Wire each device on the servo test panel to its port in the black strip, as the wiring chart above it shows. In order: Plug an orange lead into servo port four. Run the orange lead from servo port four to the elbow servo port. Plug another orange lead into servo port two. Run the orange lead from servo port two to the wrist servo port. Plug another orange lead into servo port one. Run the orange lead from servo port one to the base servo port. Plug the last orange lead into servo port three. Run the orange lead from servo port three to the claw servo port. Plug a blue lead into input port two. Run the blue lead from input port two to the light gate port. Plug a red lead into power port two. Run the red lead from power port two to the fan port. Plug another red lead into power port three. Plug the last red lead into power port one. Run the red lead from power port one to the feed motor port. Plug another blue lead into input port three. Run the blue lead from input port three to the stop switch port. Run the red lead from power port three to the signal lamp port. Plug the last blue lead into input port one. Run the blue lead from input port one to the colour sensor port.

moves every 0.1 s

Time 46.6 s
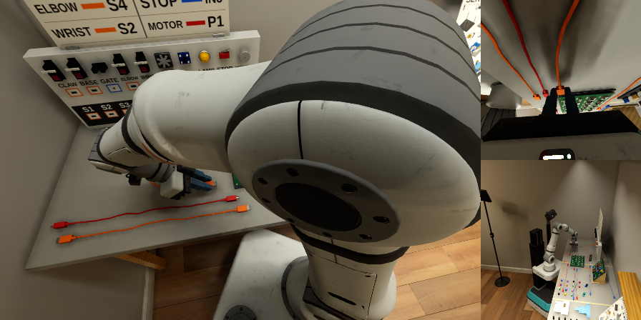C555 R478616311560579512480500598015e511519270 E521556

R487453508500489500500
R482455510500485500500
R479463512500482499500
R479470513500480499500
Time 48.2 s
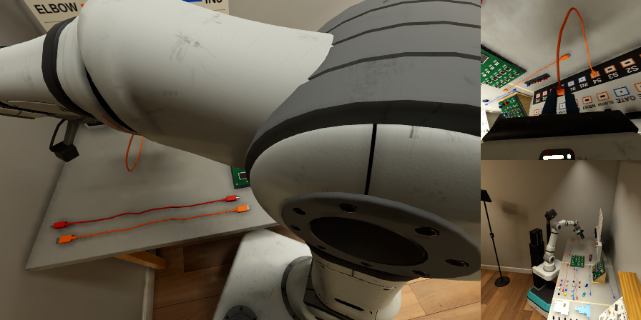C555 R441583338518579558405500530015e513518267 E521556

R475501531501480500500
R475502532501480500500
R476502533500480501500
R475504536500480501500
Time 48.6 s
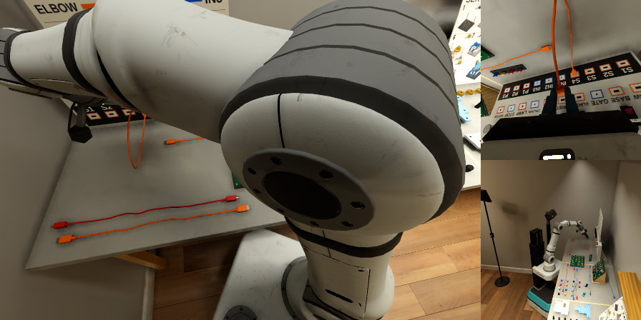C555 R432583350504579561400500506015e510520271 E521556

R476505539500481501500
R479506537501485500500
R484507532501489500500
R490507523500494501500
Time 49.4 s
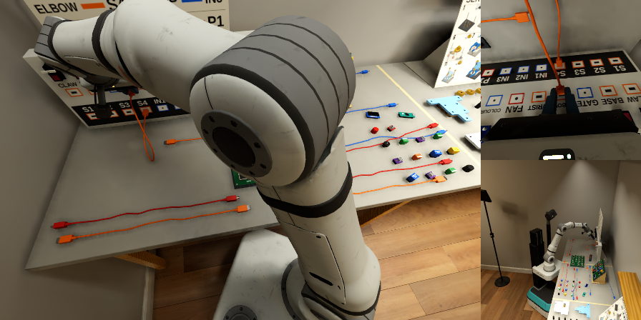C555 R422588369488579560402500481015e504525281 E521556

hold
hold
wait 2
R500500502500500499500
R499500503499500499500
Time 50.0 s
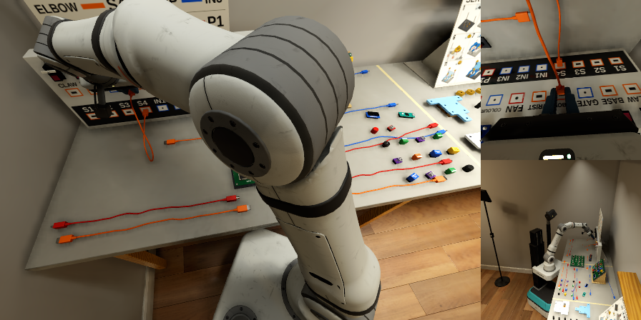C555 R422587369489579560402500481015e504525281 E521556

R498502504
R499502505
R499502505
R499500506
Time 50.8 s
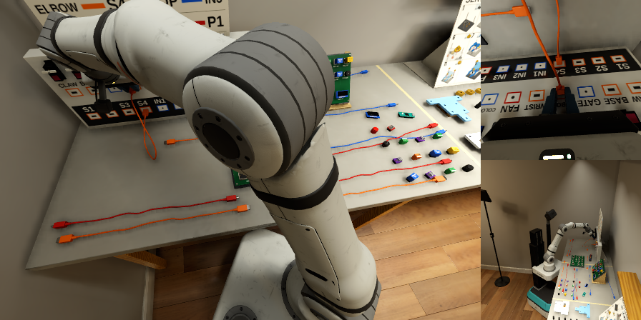C555 R421588373489580559402501481015e502527284 E521556

R498500510
R498500511502500500500
R498500509
R500500501501500500500
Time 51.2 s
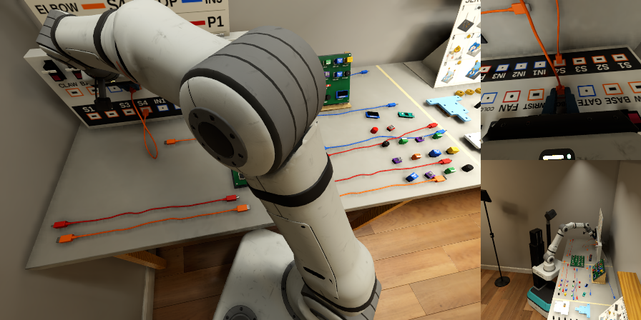C555 R421588374490581558402501482015e501528286 E521556

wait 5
R500500500
hold
hold
hold
R500500500500500500510
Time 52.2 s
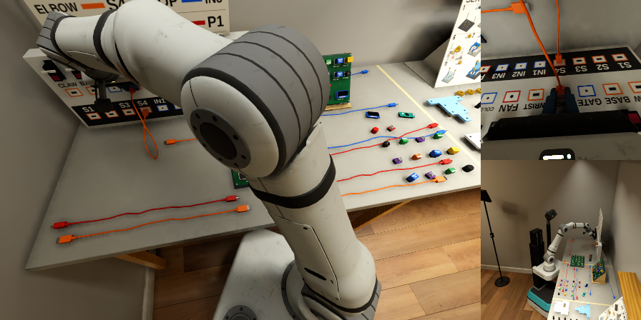C555 R421588373490580559402501482015e501528285 E521556

hold
hold
hold
hold
hold
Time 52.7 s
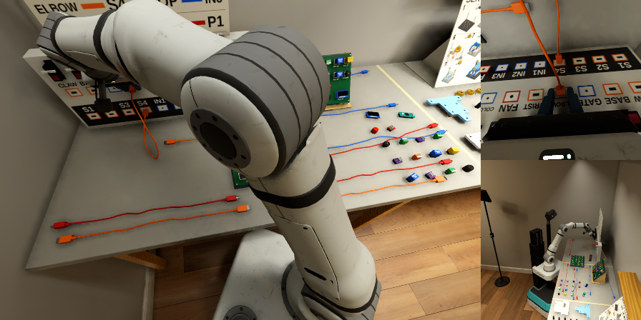C555 R421588373490580559402501482025e501528285 E521556

R502490493
R504481483501499500500
R510481467500495500500
R517490455498490500500
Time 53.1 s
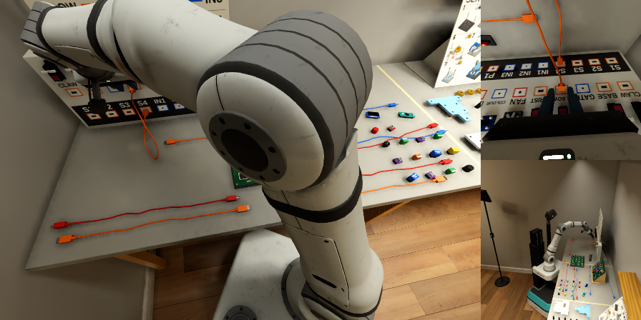C555 R423583366488580559402501479025e506524280 E521556

R522501450497486500500
R524508449497484499500
R523516449497484499500
R524518450497484498500
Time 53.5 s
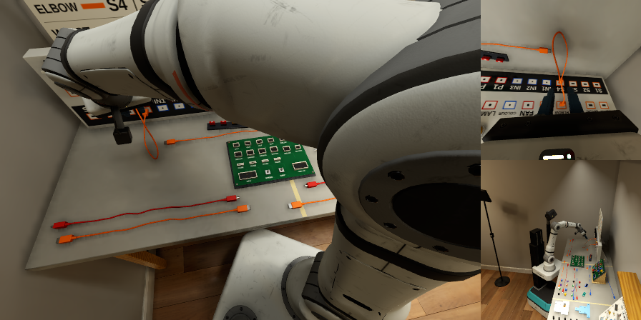C555 R432586346477582553409501459025e522515267 E521556

R524520451497483498500
R524521452497482498500
R524521454497481498500
R523519456497481498500
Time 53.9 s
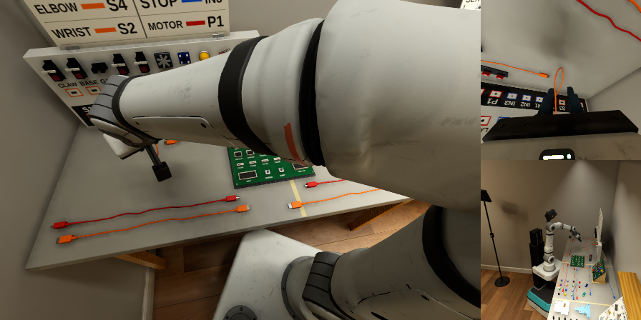C555 R443595324465584541424501435025e537512257 E521556

R521517462497481498500
R519513469498480498500
R514508479498480499500
R510503489499480499500
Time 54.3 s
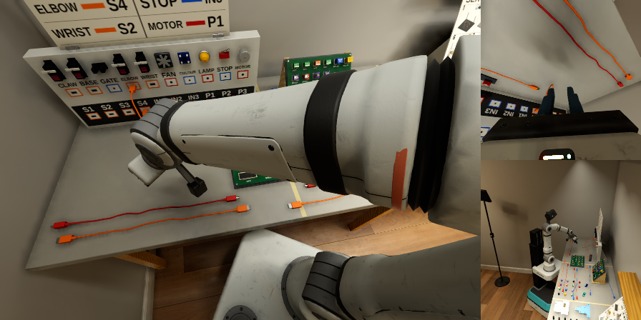C555 R450600312457586528445500416025e547512251 E521556

R505497502500481500500
R500491514500482500500
R495484529500482501500
R490480540501481502500
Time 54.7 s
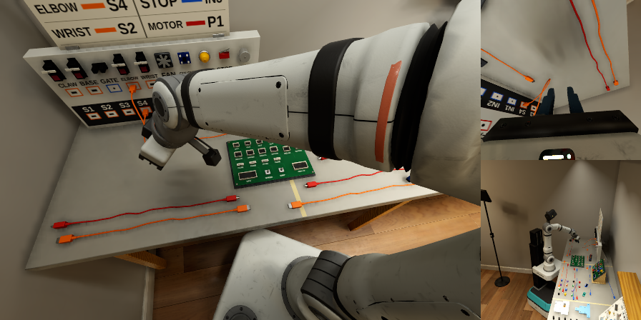C555 R450595320450585516468500405025e545511252 E521556

R490481547501480503500
R492486549501480504500
R496497549501481505500
R499509547501481505500
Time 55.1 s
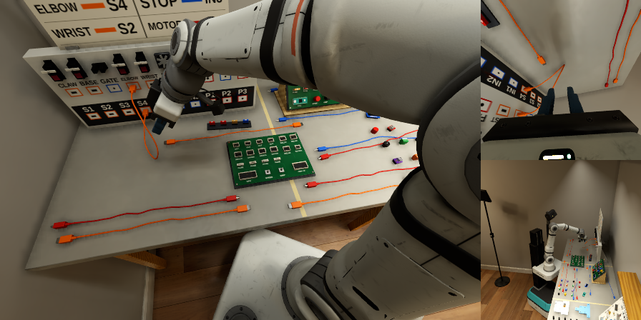C555 R447591340443582502496499400025e535513266 E521556

R503523543501482505500
R505533538500484505500
R504533525500490503500
R502527513501495502500
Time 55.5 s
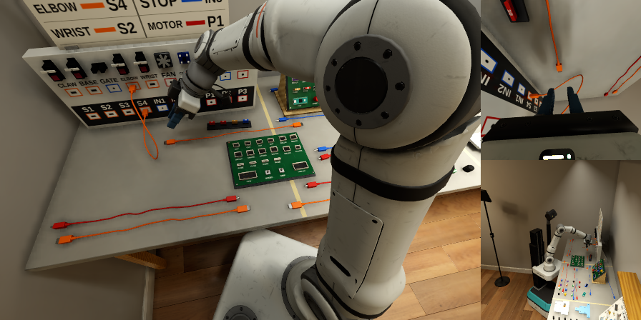C555 R448603353439578490515499401025e527518284 E521556

R501515503
hold
R500500500500500500500
hold
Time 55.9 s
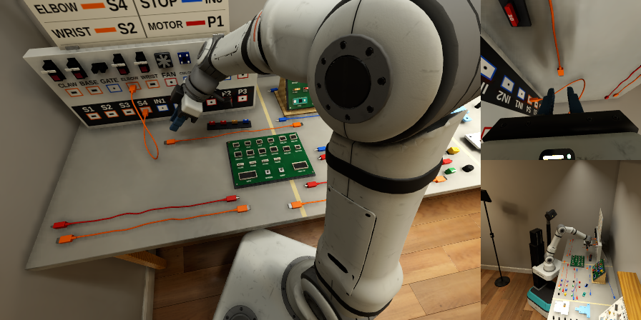C555 R448606353438578490516500401025e526519286 E521556

hold
hold
R492509498500499499500
R485519496500498499500
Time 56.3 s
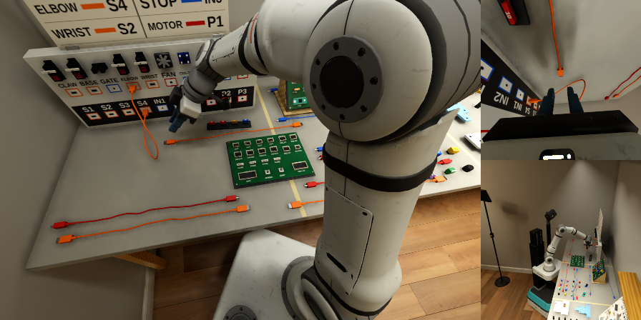C555 R446608353439579490517500401025e525520287 E521556

R483527496500497499500
R486528496
R491528498
R496526499
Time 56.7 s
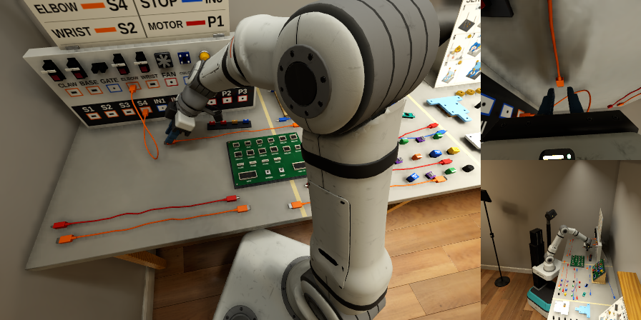C555 R441619352440579488519500402025e520523292 E521556

R500519500
R500511500
R500504500
hold
R500503500500499499500
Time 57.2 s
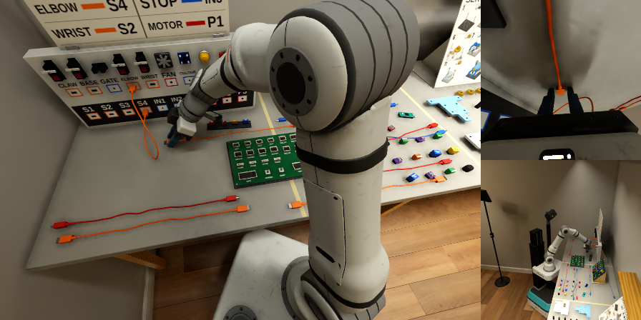C555 R441623352439579489519500402025e519524294 E521556

hold
hold
R500503500500500500475
hold
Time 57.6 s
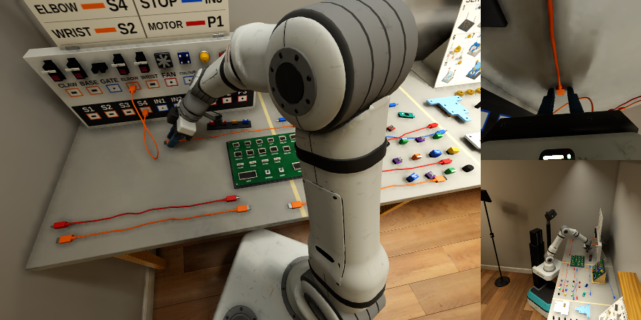C555 R441623352439579488519500402025e518525294 E521556

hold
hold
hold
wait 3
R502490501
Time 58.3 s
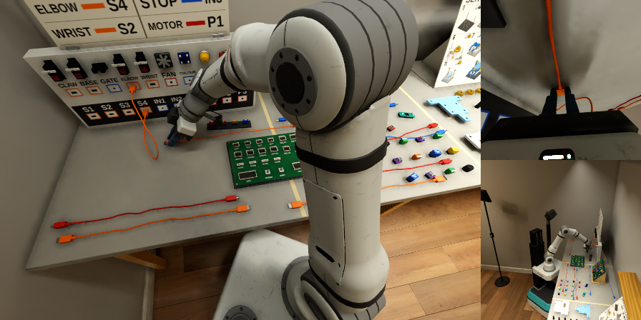C555 R441623352439579488520500402015e518525294 E521556

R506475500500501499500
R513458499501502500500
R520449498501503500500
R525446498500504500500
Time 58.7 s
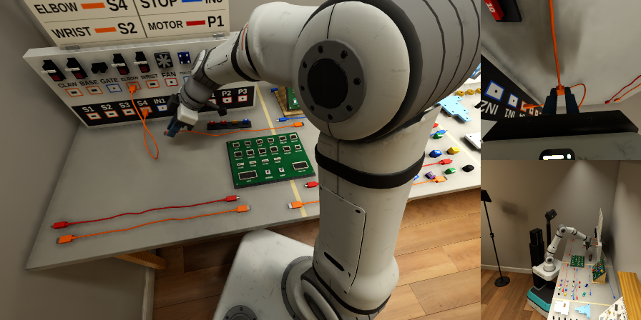C555 R446609351439579490517501401015e525520286 E521556

R527446498500504499500
R529448498500504499500
R531449499500504500500
R533451501500504501500
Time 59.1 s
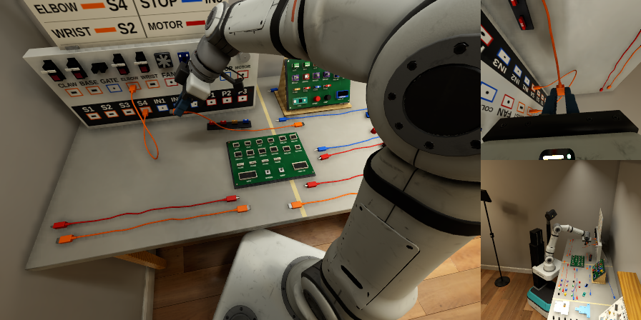C555 R458587351439579494511501401015e534515275 E521556

R535452503500503501500
R537454506500503501500
R539457509499504502500
R540459512499504503500
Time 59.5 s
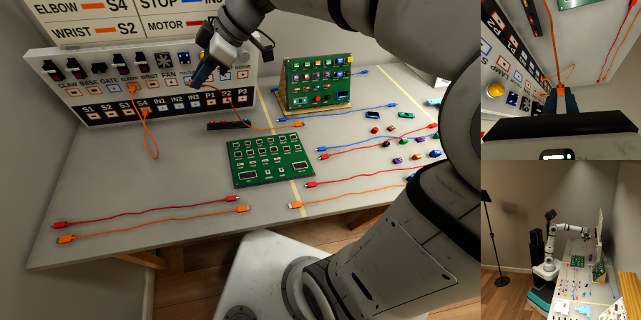C555 R473568353437578497506501400015e540513267 E521556

R542461514500504504500
R543463515500504504500
R544465517500504505500
R545467519500503505500
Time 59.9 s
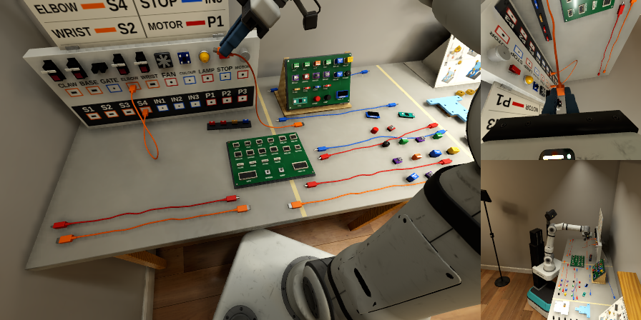C555 R491552359432574501500501400015e543513267 E521556

R545467520500503505500
R544466519499503505500
R543466519500504505500
R543464519500504505500
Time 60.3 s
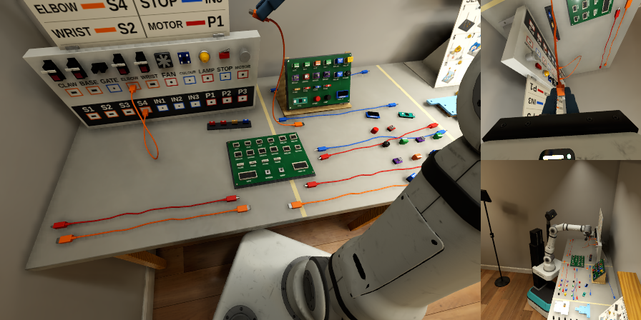C555 R509538367427569504495500400015e547514273 E521556

R541463518500503505500
R535465516500502504500
R527471512500502504500
R514482506
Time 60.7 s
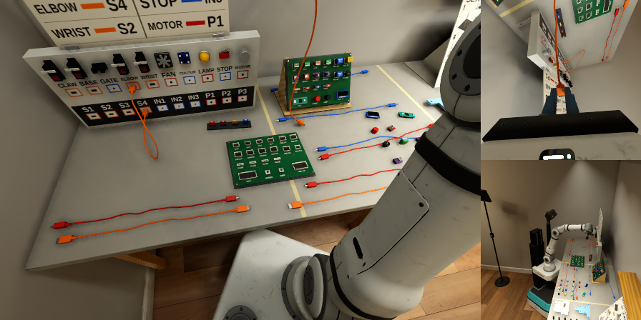C555 R524524373424564507491500400015e552517283 E521556

R505493503
R499499501
hold
hold
